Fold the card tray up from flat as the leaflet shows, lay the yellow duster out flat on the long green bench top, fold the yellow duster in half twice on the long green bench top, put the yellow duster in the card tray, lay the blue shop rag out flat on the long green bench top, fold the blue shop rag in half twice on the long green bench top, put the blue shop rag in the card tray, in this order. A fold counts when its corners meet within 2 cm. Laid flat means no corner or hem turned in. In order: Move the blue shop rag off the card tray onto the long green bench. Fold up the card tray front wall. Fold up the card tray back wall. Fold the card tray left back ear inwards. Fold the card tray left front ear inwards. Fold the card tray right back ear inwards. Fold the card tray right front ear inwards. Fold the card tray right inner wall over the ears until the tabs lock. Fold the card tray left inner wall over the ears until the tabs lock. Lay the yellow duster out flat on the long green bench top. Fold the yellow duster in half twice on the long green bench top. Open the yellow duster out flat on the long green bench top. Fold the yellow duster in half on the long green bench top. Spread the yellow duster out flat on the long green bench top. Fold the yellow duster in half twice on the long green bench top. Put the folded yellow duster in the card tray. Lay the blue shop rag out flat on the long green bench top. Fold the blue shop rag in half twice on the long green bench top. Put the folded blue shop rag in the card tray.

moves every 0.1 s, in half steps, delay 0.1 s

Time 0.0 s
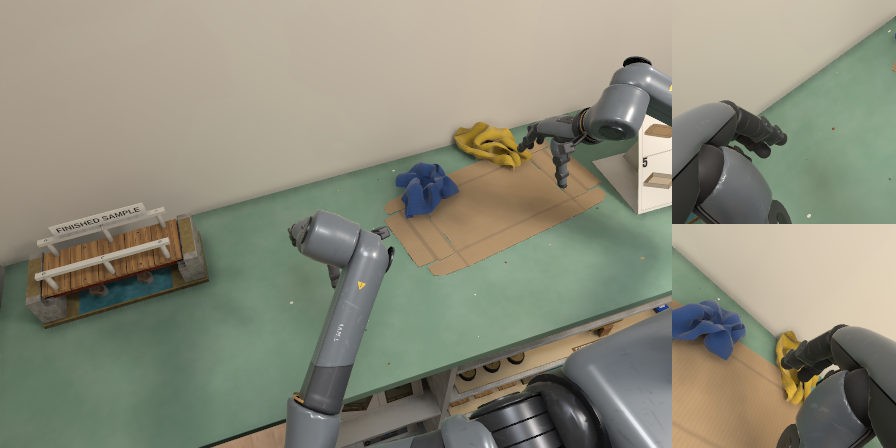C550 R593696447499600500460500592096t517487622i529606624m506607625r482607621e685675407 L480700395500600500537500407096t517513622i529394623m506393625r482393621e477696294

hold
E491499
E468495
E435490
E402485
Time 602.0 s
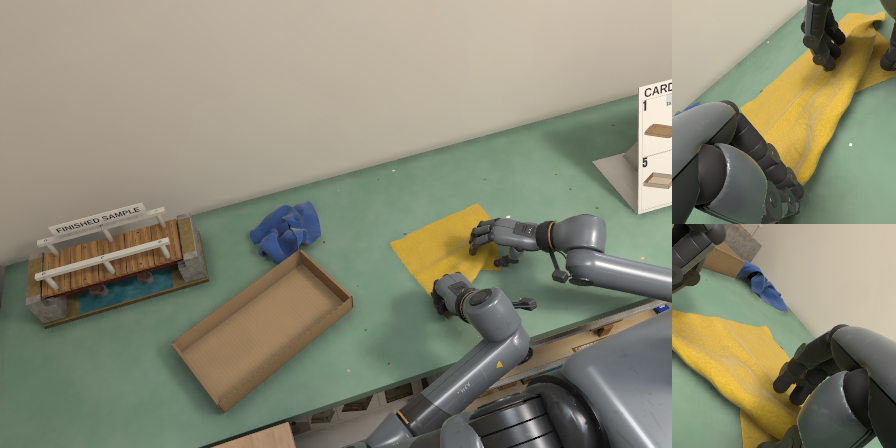C550 R569747427467593517417463541044t517517624i526577625m506577625r485577621e686724374 L545747395496600509534510406000t515460624i523454623m506447625r487452621e494723304

R527502487 L496502494
R526502485t499496500 L496502494
R526502485t499497500 L496502494
R526502485 L496502494
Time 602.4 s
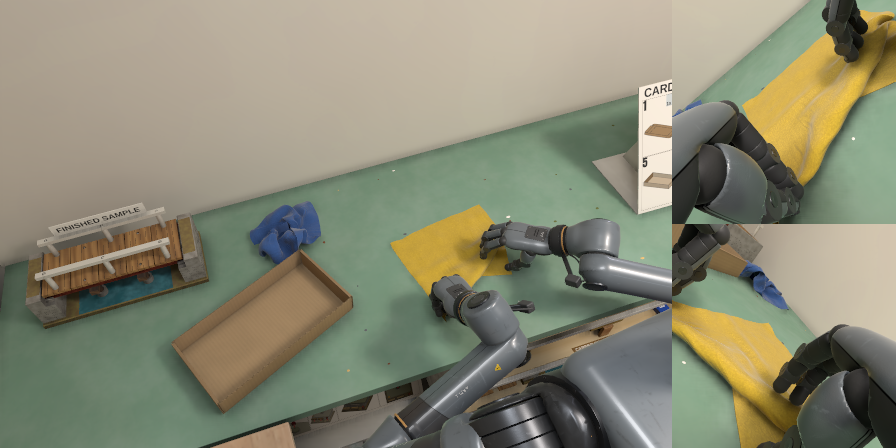C550 R575747424467593517417463541044t517516624i526577625m506577625r485577621e692721371 L544748393496600509534510406000t515460624i523454623m506447625r487452621e493723302

R525502487 L496504494
R525502487 L496504494
R526502485 L496502494
R526502485 L496502494
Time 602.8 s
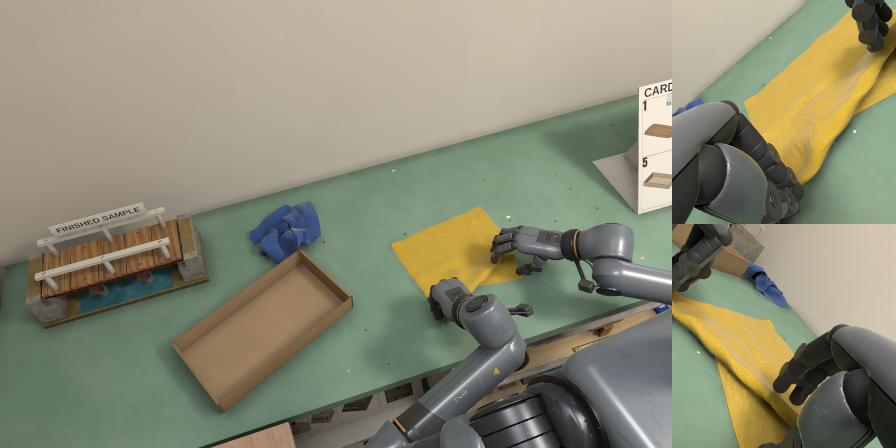C550 R580747421467593517417463541045t516516623i526577625m506577625r485577621e697718367 L543748392496600509534510406000t515460624i523454623m506447625r487452621e492722300

R525502487 L496502494
R522502488t500498501 L496502494
R519502491 L497502497
R514502493t501498500 L497504497
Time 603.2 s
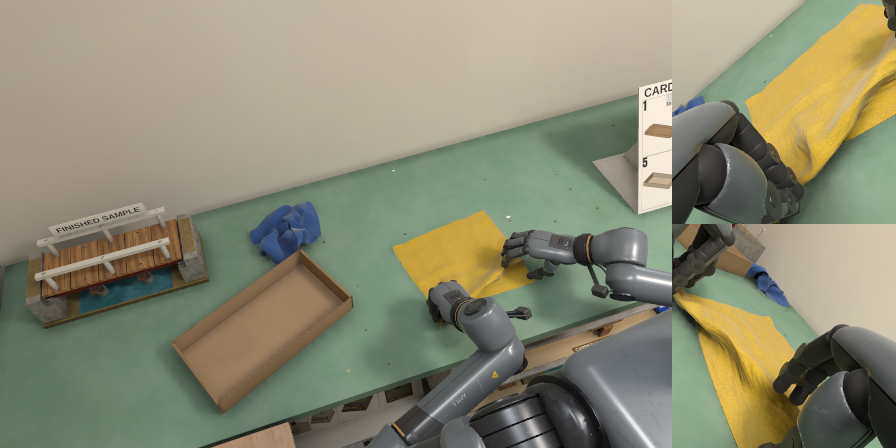C550 R585747418467593517417463541044t516516624i526577625m506577625r485577621e702715362 L542749391496600509534510406000t515460624i523454623m506447625r487452621e492721299

R510502496
Rt500497500
hold
hold
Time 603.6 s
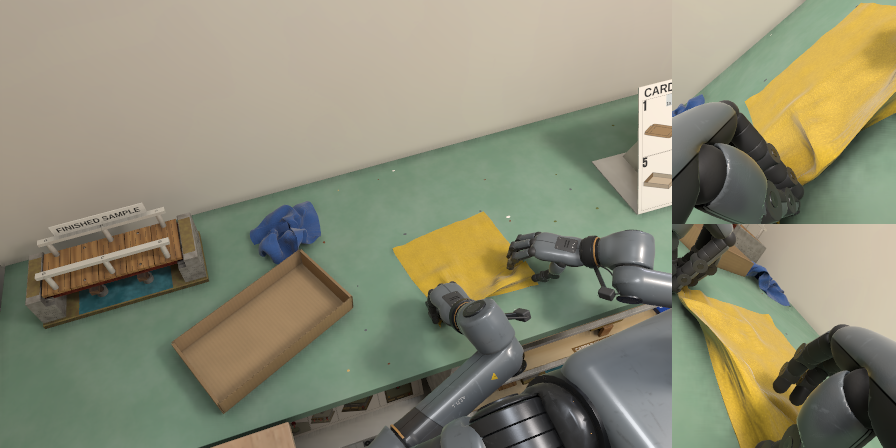C550 R587747417467593516417463541043t518517624i526577625m506577625r485577621e704713361 L542749390496600509534510406000t515460624i523454623m506447625r487452621e492721298

hold
Rt498496500 L502494501
L502486501
L504476500
L507470499
L509468499496500498500e517518511
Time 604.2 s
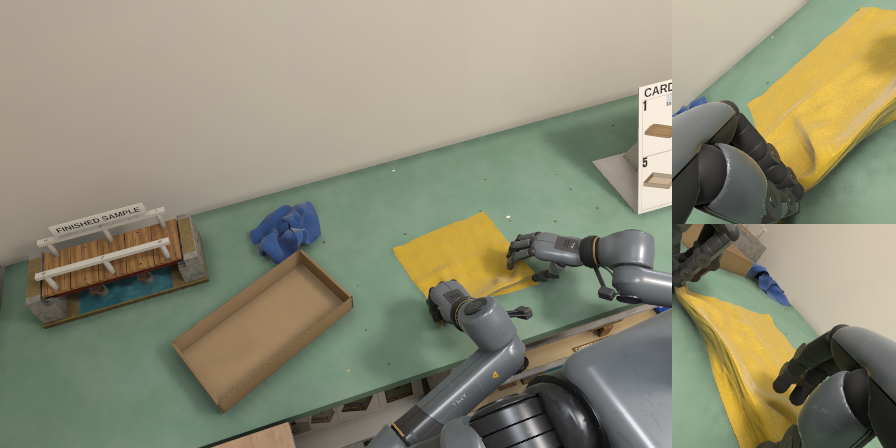C550 R587747417467593516417463541044t517516624i526577625m506577625r485577621e704713361 L542746390497600509534510406000t515460624i523454623m506447625r487452621e492721299

Rt499497500 L510468498494500498500e556550500
L512472492491500496500e597576490
L510476487488500497500e612574490
L507486483490502498500e602554484
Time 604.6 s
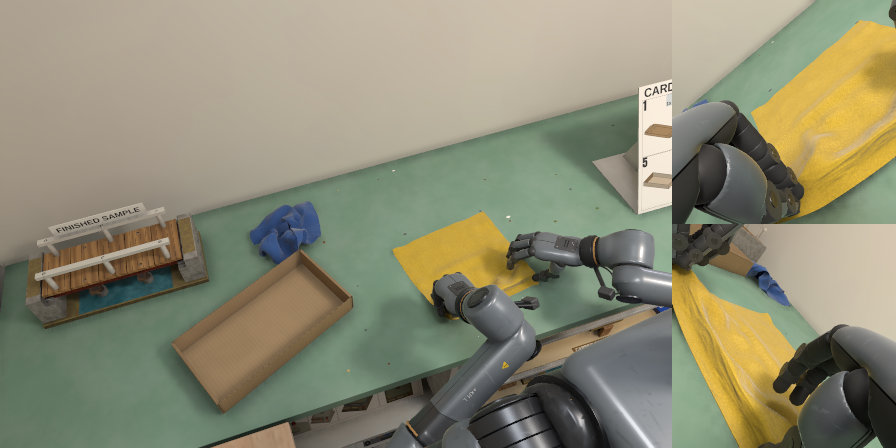C550 R587747417467593516417463541045t516516624i526577625m506577625r485577621e704713361 L545740389499600505534505406000t514460624i523454623m506447625r487452621e503731299

L506500481494500498500e587536473
Rt500498500 L503508482e564522470
L501508487499500502500e540512476
Rt500499500 L500504494
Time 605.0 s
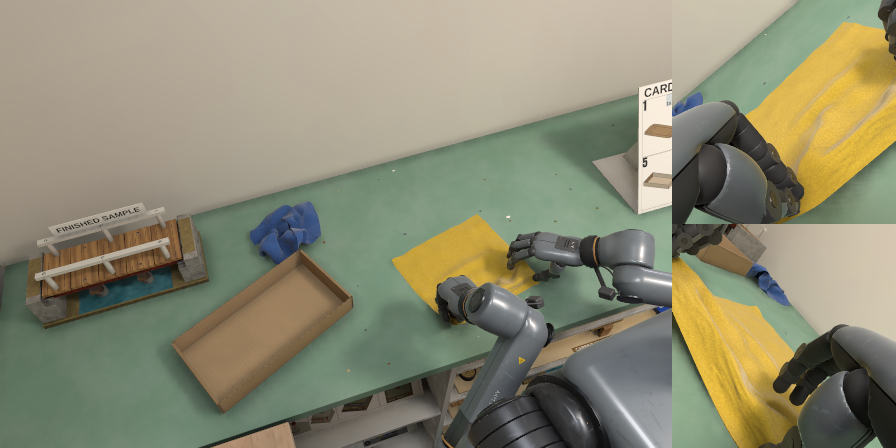C550 R587747417467593516417463541045t516516624i526577625m506577625r485577621e704713361 L546739385501600500534500406000t514460624i523454623m506447625r487452621e522740294

hold
hold
L498504499502500501500
L499510497504500502500
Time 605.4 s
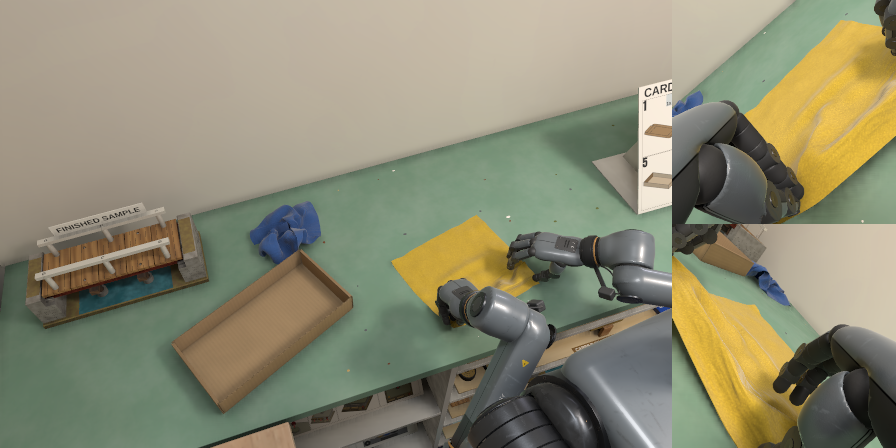C550 R587747417467593516417463541044t517516623i526577625m506577625r485577621e704713361 L546739384500600500534500406000t514460624i523454623m506447625r487452621e524740293

L500516496506500502500
L499520493507500503500
Rt500499500 L499522493508500501500
L500522496510500502500
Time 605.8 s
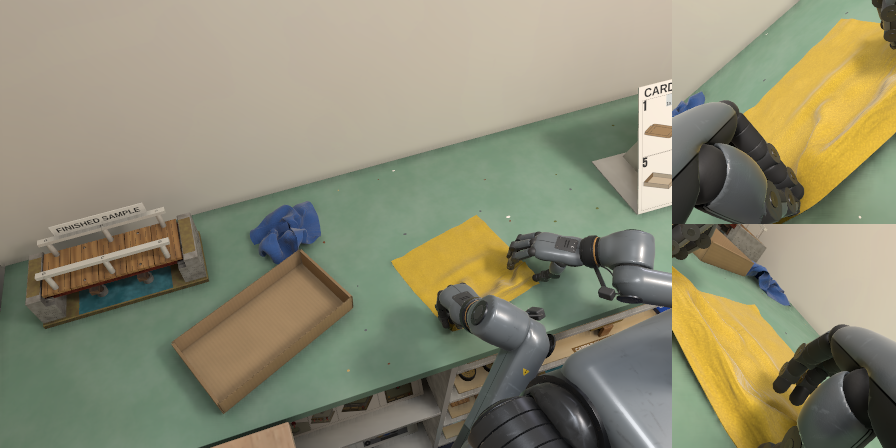C550 R587747417467593516417463541044t517516623i526577625m506577625r485577621e704713361 L546742383498600504533504406000t514460624i523454623m506447625r487452621e523739287

L500520496509500504500
L500518496509500504500
L502514496507500503500
L501510498
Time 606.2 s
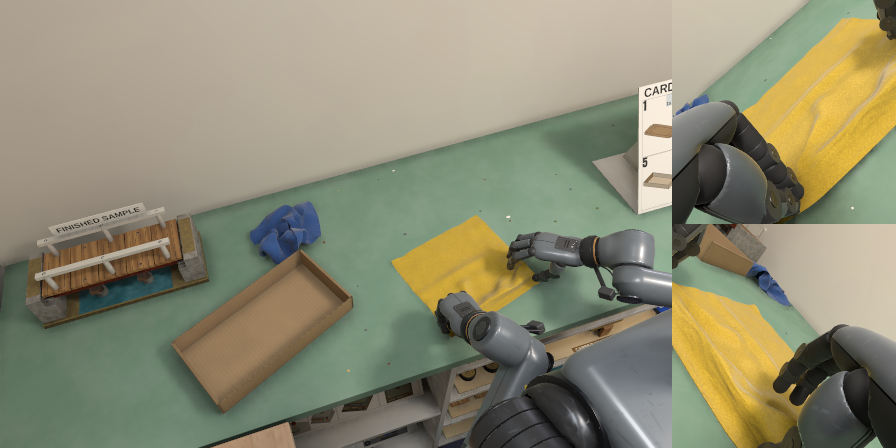C550 R587747417467593516417463541044t517516623i526577625m506577625r485577621e704713361 L546747383496599511533511406000t514460624i523454623m506447625r487452621e521736280

L498504499502500501500
Rt500499501
L500500500
hold
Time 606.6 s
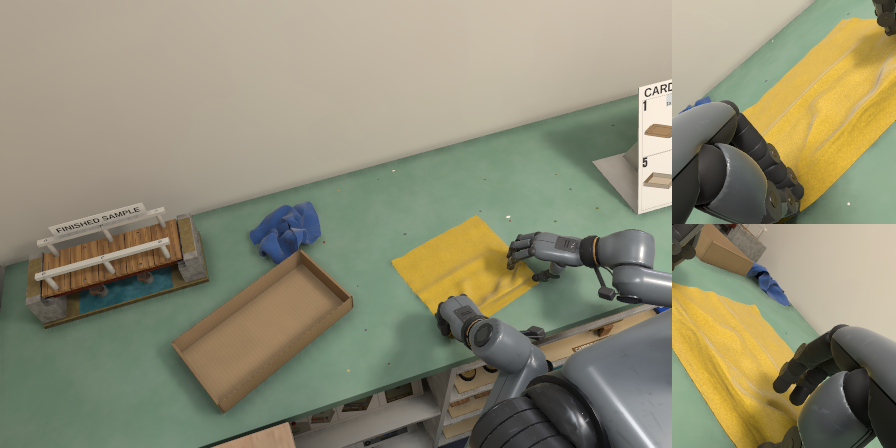C550 R587747417467593516417463541044t517517624i526577625m506577625r485577621e704713361 L546748382495599513533514407000t514460624i523454623m506447625r487452621e521736277

hold
Lt503489496i500500499m500500499r500495500
Lt503505499i501486502m500490500r499489500
Rt500498500 Lt502516500i502477502m500484500r498480500
Lt502517500i502481501m500486500
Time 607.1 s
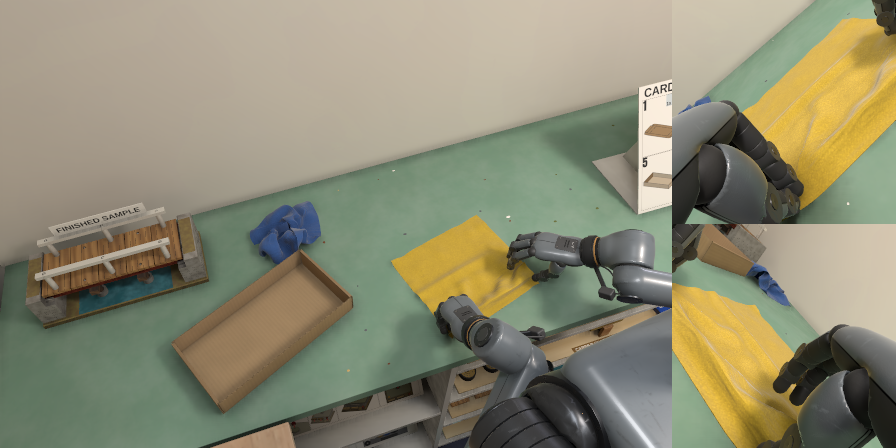C550 R587747417467593516417463541043t517517624i526577625m506577625r485577621e704713361 L546748382495599513533514407000t516461623i524448625m506442625r487445621e521736277

Rt500498499 Li501486500m500491500r499489500
Lt500505500r500495500
hold
hold
